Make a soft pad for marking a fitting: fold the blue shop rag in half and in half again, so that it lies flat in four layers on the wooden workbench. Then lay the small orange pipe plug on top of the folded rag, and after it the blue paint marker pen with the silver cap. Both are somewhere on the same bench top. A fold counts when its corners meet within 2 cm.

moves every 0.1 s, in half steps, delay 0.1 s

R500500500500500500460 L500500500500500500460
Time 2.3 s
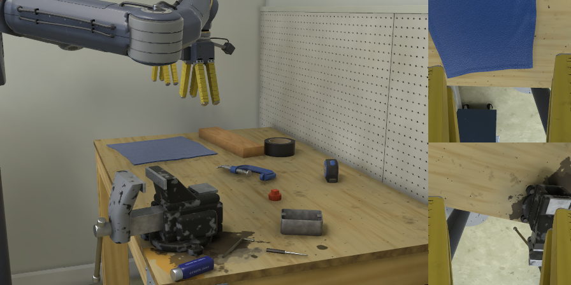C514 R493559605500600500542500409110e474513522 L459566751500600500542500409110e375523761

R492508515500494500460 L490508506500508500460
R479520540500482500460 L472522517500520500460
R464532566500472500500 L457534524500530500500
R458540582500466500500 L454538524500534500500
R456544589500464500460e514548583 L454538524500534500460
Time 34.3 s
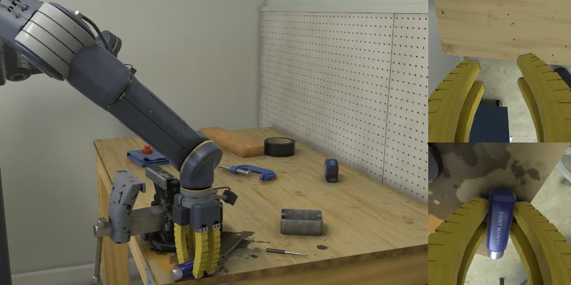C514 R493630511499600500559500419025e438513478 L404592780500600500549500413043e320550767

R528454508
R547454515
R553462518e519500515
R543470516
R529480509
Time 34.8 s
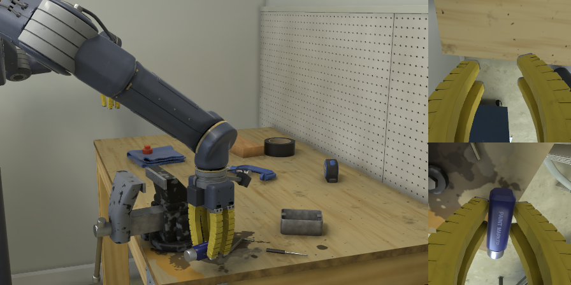C514 R501620513499600500559501419025e440511479 L404592780500600500549500413043e320550767

hold
hold
hold
R523494520
R545488543
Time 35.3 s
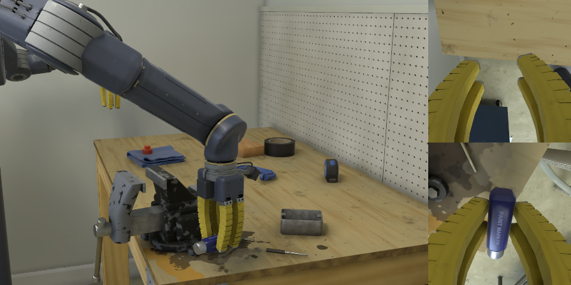C514 R505617514500600500559500419025e442511480 L404592780500600500549500413043e321550767

R565486563
R573484572499502498500
R570482583
R562482592
R541486599499502498500
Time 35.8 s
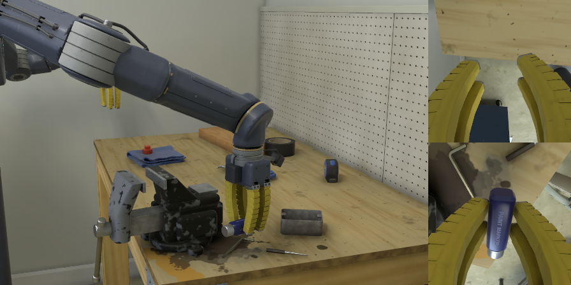C514 R521613531499600500558501419025e453519492 L404592780500600500549500413043e321550767

R524490607
R504492608502502499500
R488496608
R474498607500502500500e526506541
R466500607
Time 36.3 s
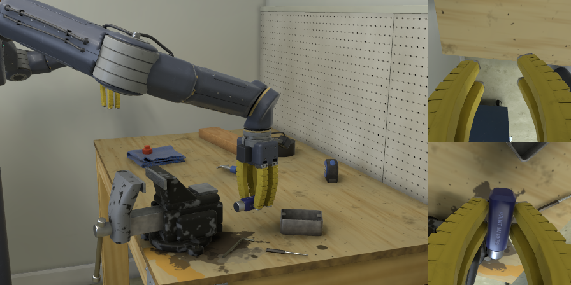C514 R526611559500600500557500418025e463525507 L404592780500600500549500413043e321550767

R462498605501502502500
R460500604501502502500
R460500604
R459500605500502500500
R458500603
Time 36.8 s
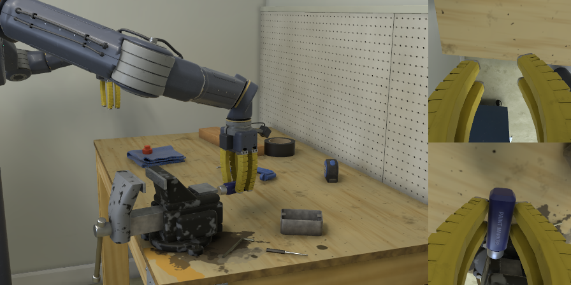C514 R517611587500600500555500417025e469528519 L404592780500600500549500413043e321550767

R456500602501502502500
R453500602501502502500
R453500602
R453500602500502500500
R453498602
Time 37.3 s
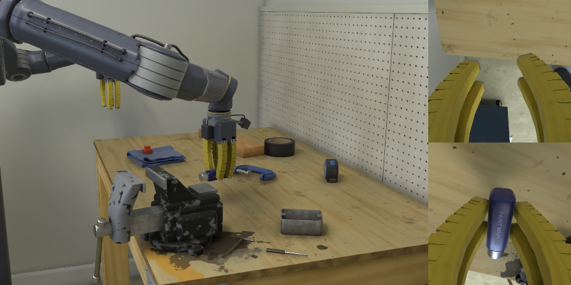C514 R505611615500600500554500416025e474532537 L404592780500600500549500413043e321550767

R454498599500502500500
R454500599500504500500
R453500602
R453500602
R452500600500502500500
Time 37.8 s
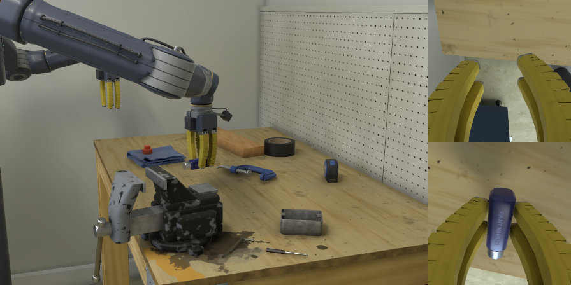C514 R493611642500600500551500414025e477535559 L404592780500600500549500413043e321550767

R453500602
R453498602502502499500
R454498599
R454500599503502500500
R453500602501502502500
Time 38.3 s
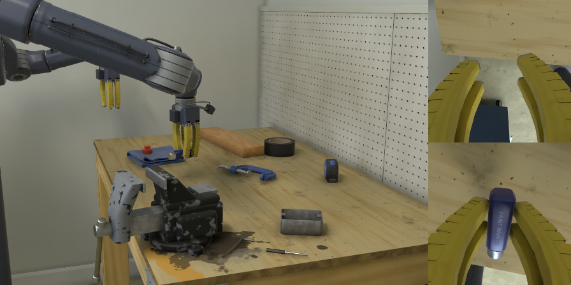C514 R480611669500600500550500413025e475536585 L404592780500600500549500413043e321550767

R453500602500502500500
R453498602
R455500600502502499500
R455500600502504499500
R453498602
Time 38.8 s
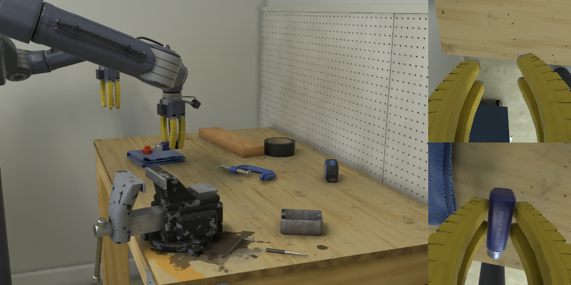C514 R468611697499600500548500412025e466537612 L404592780500600500549500413043e321550767

R454500599502502499500
R460516585
R470534566
R485548537
R495554512
